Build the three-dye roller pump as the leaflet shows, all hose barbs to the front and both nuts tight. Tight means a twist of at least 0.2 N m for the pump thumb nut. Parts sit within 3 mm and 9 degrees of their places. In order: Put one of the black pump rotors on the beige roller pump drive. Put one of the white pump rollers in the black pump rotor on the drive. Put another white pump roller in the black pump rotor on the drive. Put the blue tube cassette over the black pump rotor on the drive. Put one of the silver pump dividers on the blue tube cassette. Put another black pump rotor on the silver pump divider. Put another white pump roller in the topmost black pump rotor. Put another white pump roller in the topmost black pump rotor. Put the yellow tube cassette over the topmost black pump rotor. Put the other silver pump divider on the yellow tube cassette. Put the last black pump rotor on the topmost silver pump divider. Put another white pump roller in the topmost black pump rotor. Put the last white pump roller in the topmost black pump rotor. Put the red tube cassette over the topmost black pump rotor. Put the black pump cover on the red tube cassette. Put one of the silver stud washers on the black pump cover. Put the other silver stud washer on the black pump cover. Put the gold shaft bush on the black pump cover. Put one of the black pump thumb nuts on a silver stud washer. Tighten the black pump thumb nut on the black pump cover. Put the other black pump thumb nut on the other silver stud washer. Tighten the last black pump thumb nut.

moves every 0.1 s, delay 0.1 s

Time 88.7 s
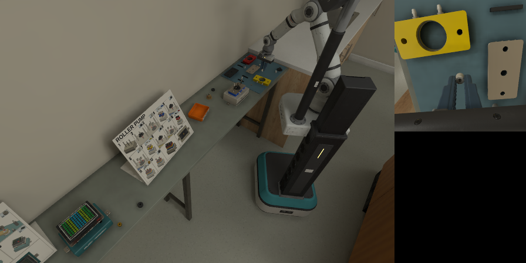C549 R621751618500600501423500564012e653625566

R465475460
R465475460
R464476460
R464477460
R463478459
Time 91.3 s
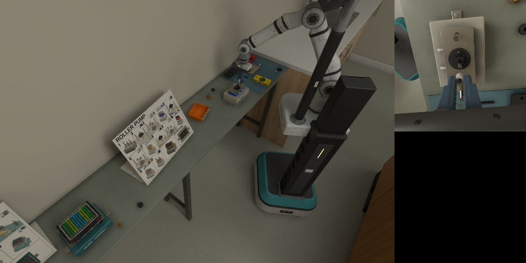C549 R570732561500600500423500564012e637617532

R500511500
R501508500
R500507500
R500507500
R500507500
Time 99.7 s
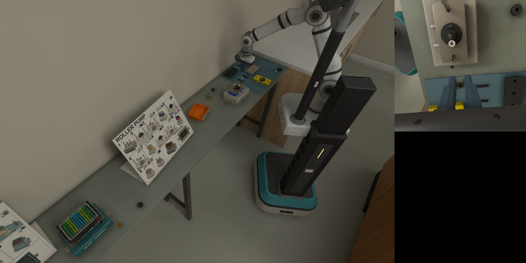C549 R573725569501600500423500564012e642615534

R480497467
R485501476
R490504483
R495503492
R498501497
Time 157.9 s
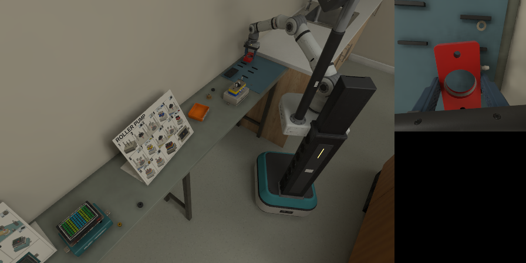C549 R604751661500600500413500549059e644653587

R483477451499460500500
R484479453499459499500
R484482456499459499500
R485483457500459500500
R485484459500459500500
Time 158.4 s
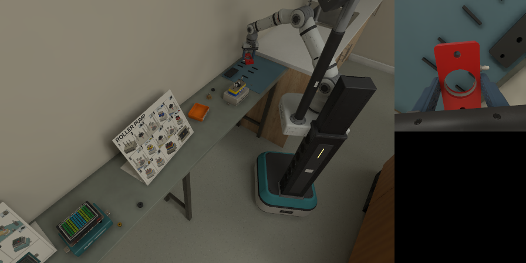C549 R595740637500600500402500482059e642636572

R486484459500459500500
R486485460499459499500
R486486460499459499500
R486486460499458500500
R485486459500458500500
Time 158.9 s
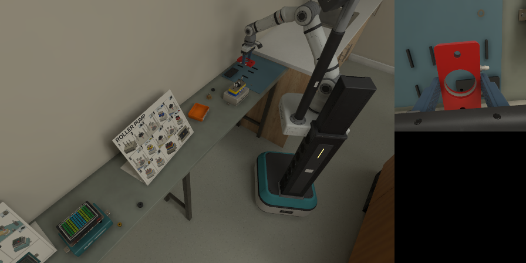C549 R588733616500600500439500421059e641626558

R485486459500459500500
R485486458499459500500
R485487456499459500500
R484487454500459500500
R482487450500459500500
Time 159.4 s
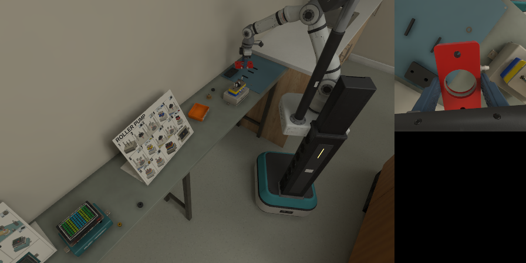C549 R580726595500600500508500400059e642619546

R482487448500460500500
R482489448499464500500
R483492450499469500500
R484496456499478500500
R487501463500486500500
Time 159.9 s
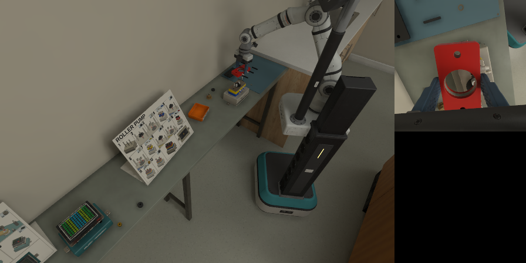C549 R571721569500600500568500426059e642615533

R491507474500493500500
R495510484
R498507493
hold
hold
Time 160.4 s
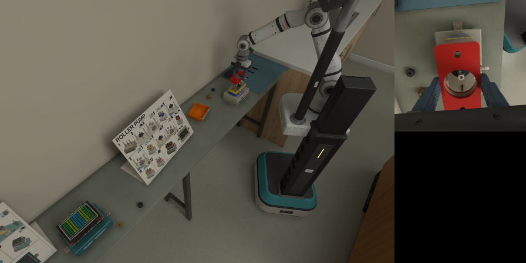C549 R567724557500600500577500436059e639615529

R500501501
R500503501
R500504501
R500504500
R500504500
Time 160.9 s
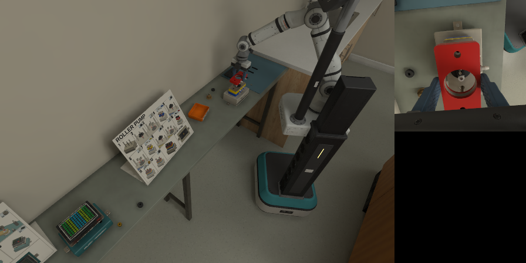C549 R566725557500600500577500436059e639616529

R500505500
R500505500
R501504500
R501502500
hold
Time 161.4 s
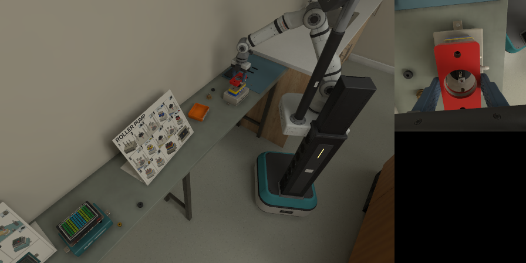C549 R567727557500600500577500436059e638617529

hold
R500505500
R500511500
R500515500
R500515500
R500513500
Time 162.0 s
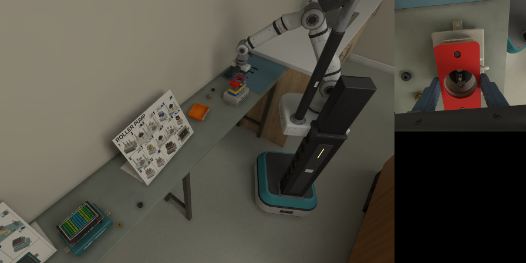C549 R567731557500600500577500436059e636618530

R500511500
R500508500
R500506500500500500514
R500503500500500500509
hold
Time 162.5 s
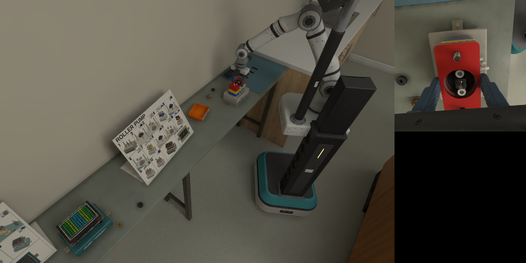C549 R566737558500600500577500436062e633620531

hold
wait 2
R500488500
R500476502500502500504
R500469512500513500500
R500473523500525500500
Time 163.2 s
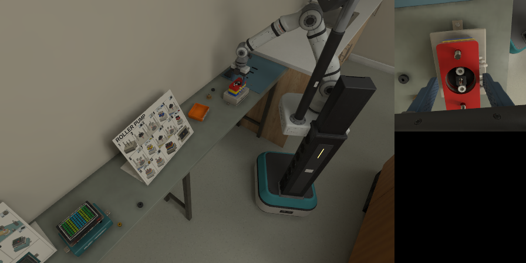C549 R566732558500600500576500435068e635618531

R499485532500534500500
R499496535500537500500
R500504534500539500500
R500506532500539500500
R500508529500539500500
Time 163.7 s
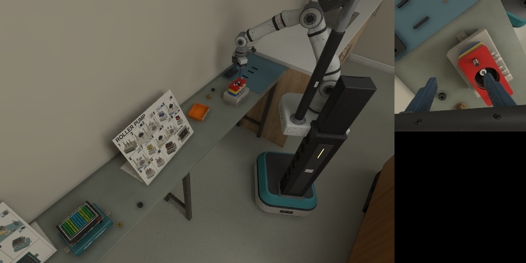C549 R566726572500600500530500405072e636619536

R499508528500539500500
R499509527500540500500
R499508526501540500500
R500509525501539500500
R500510524500539500500
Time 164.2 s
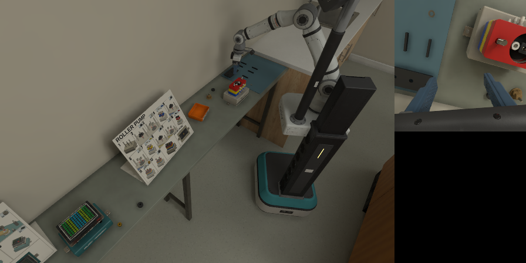C549 R566730587500600500461500408072e633624544

R500510524500539501500
R500511524500539501500
R500511524501539500500
R499512525500540500500
R499513525500540500500
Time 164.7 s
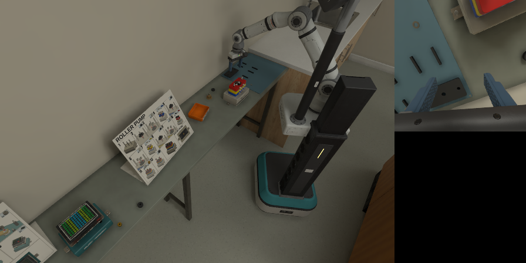C549 R566735599500600500411500454072e630630552

R500514525500539500500
R500515526501539500500
R499516527501539500500
R500519527500538500500
R500521527500535501500
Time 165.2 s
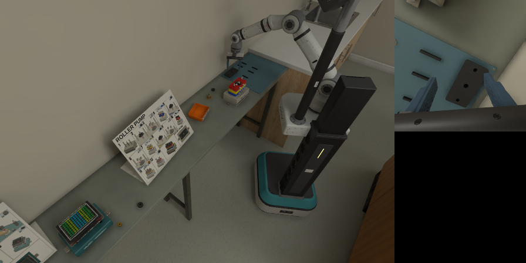C549 R566742612500600500402500522072e627638560

R500523525501529501500
R500523521501523500500
R499521514500514500500
R499517508
R500510503
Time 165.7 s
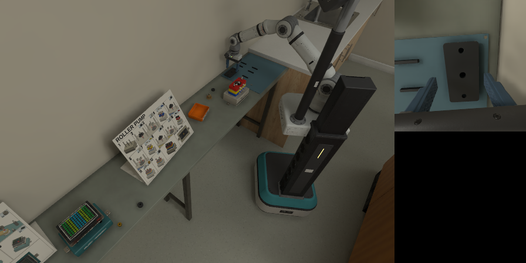C549 R566754624500600500423501564072e624649569

hold
hold
hold
hold
R500504500
R500509500
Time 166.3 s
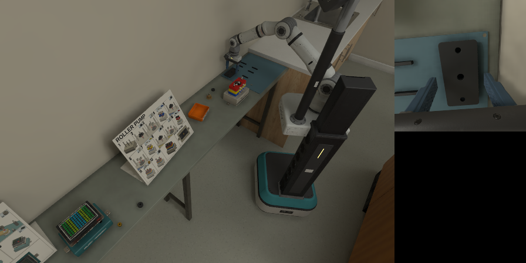C549 R566756625500600500423500564072e623651570

R500511500
R500509500
R500506500
R500504500
R500502500
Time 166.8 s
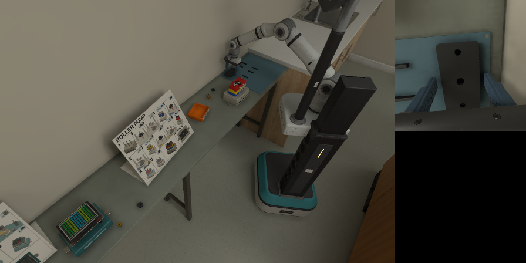C549 R566761625500600500423500564072e622653571

hold
R500500500500500500474
hold
hold
hold
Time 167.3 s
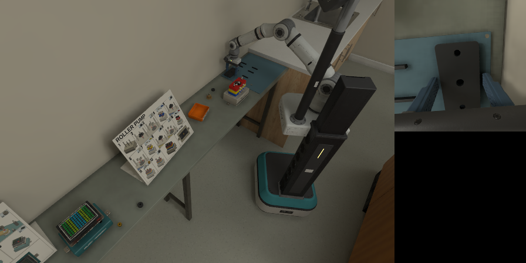C549 R565761625500600500423500564064e622653571

hold
hold
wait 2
R500489496
R500478490
R501468478
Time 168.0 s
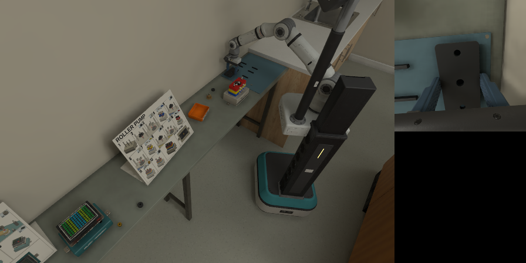C549 R565759624500600500423500564060e622653570

R501466466
R501466458
R501467455
R501468453
R501469452
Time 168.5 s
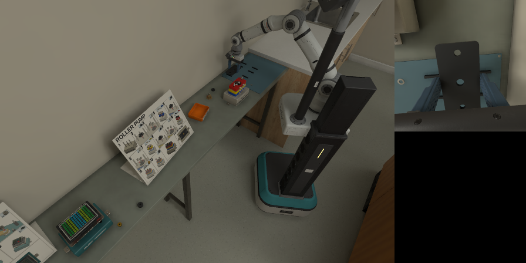C549 R566742605500600500423500564060e627636558

R501471451
R501472451
R500474451
R500476450
R501479451
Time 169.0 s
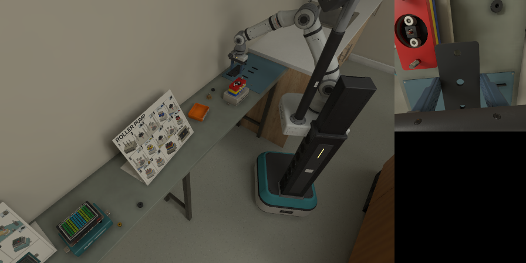C549 R566728580500600500423500564060e634623542

R501482453
R501489459
R500496466
R500505477
R500509486
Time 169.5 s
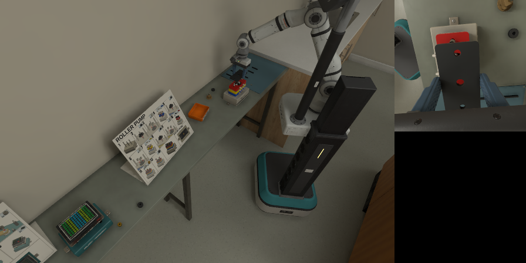C549 R566723559500600500423500564060e639616530

R501508494
hold
hold
R500501501
R500503500
R500504500
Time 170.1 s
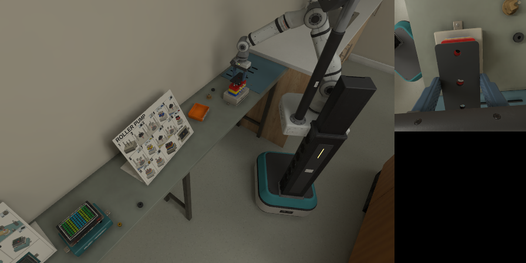C549 R566725557500600500423500564060e638616529

R500504500
R500505500
R500505500
R500505500
R500504500
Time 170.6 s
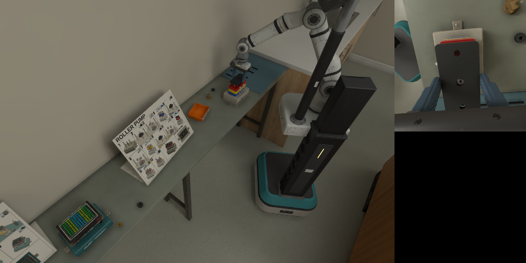C549 R566728557500600500423500564060e637617530

R501503500
hold
hold
hold
R500503500
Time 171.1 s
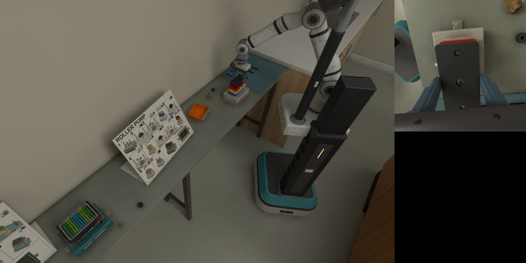C549 R567729557500600500423500564060e637617530

R500506500
R500509500
R500509500
R500508500
R500506500500500500514
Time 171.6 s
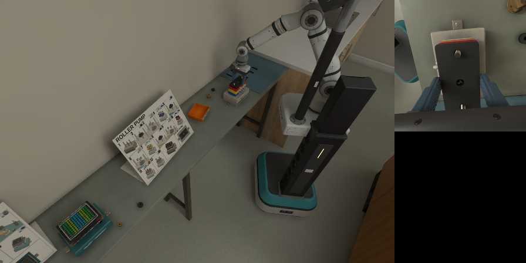C549 R567733557500600500423500564060e635618530

R500504500500500500508
R500501500
hold
hold
hold
R500488500
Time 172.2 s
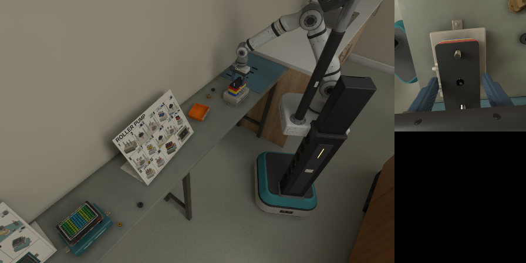C549 R567734557500600500423500564068e634619531

R502476502500500500460
R511470511501500500460
R521475522500500500467
R530490532500500500500
R535506537
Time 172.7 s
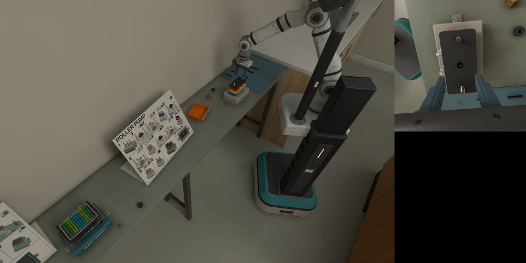C549 R571724561500600500423500564041e641615530

R536518538
R535524536
R533530534
R530534531
R526538527
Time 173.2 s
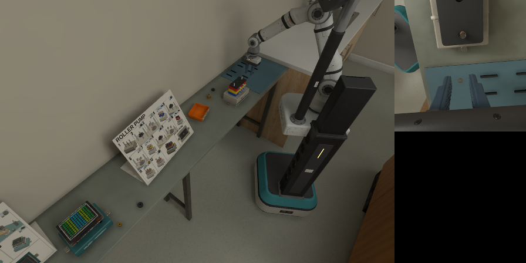C549 R588733580500600500423500564026e646615539

R521539522
R516537515
R510532510
R505526505
R502519502
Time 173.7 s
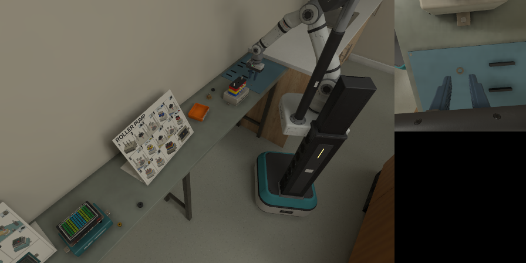C549 R598751590500600500423500564026e642621550

R501510500
hold
R500500500
hold
R500501500
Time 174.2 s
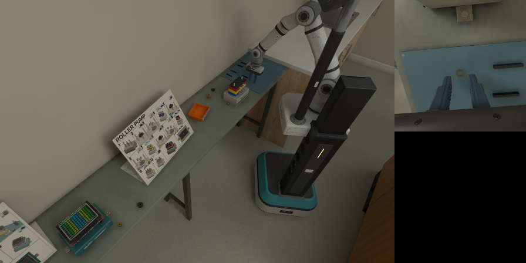C549 R599756590500600500423500564026e639624553

R501505500
R501509500
R500512500
R500511500
R500510499
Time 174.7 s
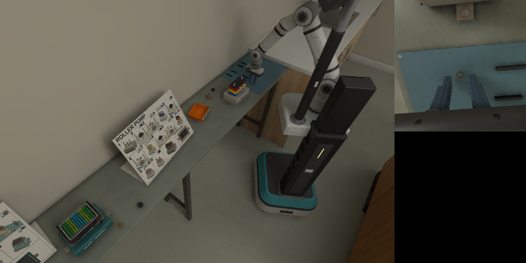C549 R599760590500600500423500564026e638626554

R500508499
R500506500
R500504501
hold
R500501500
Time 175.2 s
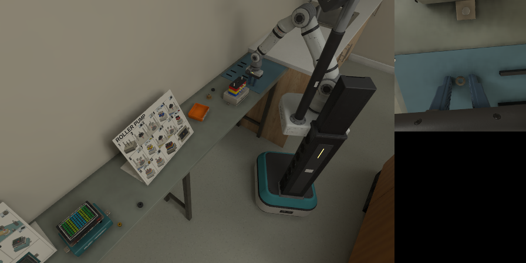C549 R599764590500600500423500564027e636628556

R500501500500500500485
hold
hold
hold
hold
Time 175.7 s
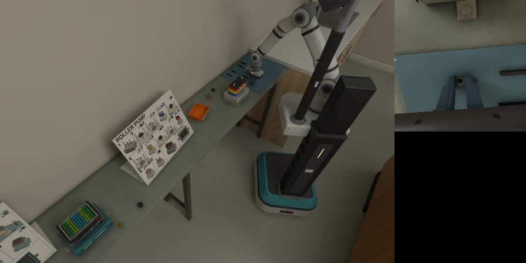C549 R599764590500600500423500564014e636628556

hold
R498490499
R496478497
R491466491
R485462484
R479459479
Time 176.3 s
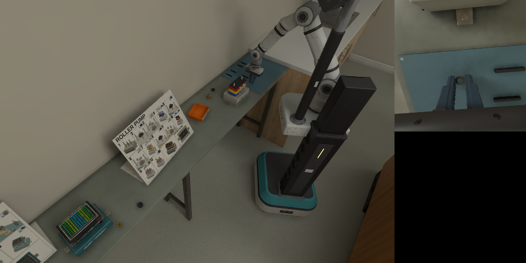C549 R597756589500600500423500564014e639624552

R476459477
R475459476
R474461475
R475464475
R477467477
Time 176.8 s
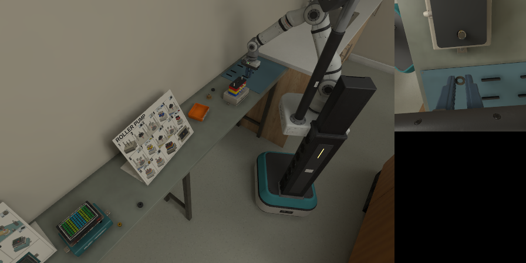C549 R585735577500600500423500564014e643616539

R480472480
R483478483
R486485487
R489491490
R494496495
